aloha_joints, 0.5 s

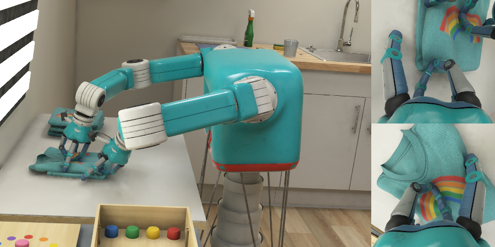R joints 86 11 -73 67 65 -83 -106, 541 36 759, 27 -1 -96, -96 2 -27, 0, tips 0 -5 122, 76 0 122, 0 1 121, -76 0 121. L joints 76 54 -86 128 -140 60 68, 434 101 758, 46 -34 -82, 65 -50 57, 0, tips 0 5 123, 75 0 122, 0 -1 122, -75 0 122. Torso joints 313. Base. Camera 296 1572 1343, -6 -96 -28, -100 4 8
[1.331, 0.943, -1.498, 2.241, -2.442, 1.040, 1.180, 0.00, 0.000, 0.005, 0.123, 0.075, 0.000, 0.122, 0.000, -0.001, 0.122, -0.075, 0.000, 0.122, 1.499, 0.197, -1.268, 1.161, 1.128, -1.441, -1.856, 0.00, 0.000, -0.005, 0.122, 0.076, 0.000, 0.122, 0.000, 0.001, 0.121, -0.076, 0.000, 0.121, 0.313, 0.000, 0.000, 0.000]

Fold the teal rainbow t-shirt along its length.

[1.361, 1.014, -1.544, 2.212, -2.339, 0.838, 0.924, 0.00, 0.000, -0.022, 0.098, 0.075, 0.000, 0.122, 0.000, 0.034, 0.084, -0.075, 0.000, 0.122, 1.491, 0.234, -1.286, 1.258, 1.124, -1.503, -1.597, 0.00, 0.000, 0.021, 0.100, 0.076, 0.000, 0.122, 0.000, -0.032, 0.086, -0.075, 0.000, 0.122, 0.313, 0.000, 0.000, 0.000]
